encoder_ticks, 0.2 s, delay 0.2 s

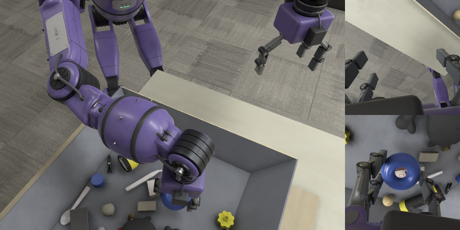R joints 115 30 -49 52 65 -106 65, 759 -17 79, -12 -8 -99, -40 -91 12, 73. L joints 96 88 -24 103 97 -115 42, 593 326 279, 0 0 -100, 0 -100 0, 128. Torso joints 158. Camera 1014 -107 756, -59 19 -79, 30 96 1
3356,2393,1488,2636,2783,837,2788,73,3135,3049,1774,3223,3151,737,2523,128,158

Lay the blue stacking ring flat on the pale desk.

3393,2410,1468,2666,2833,805,2822,62,3134,3048,1773,3223,3150,738,2523,128,159
